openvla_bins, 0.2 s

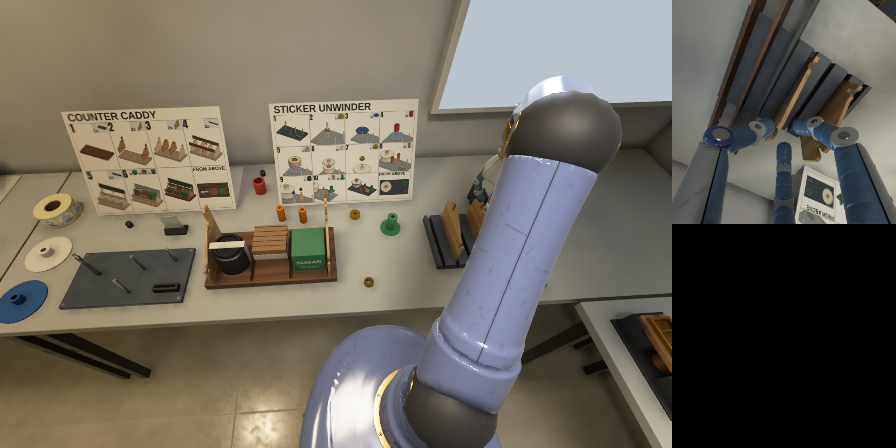R 391 -56 786, 6 60 80, -100 8 1, 24, tips 0 -20 146, 17 10 147, -17 10 147. Base. Camera 743, 0 -60 -80

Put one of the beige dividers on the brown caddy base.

128 128 129 128 128 128 43 128 128 128 128 128 128 128 128 128 128 128 128
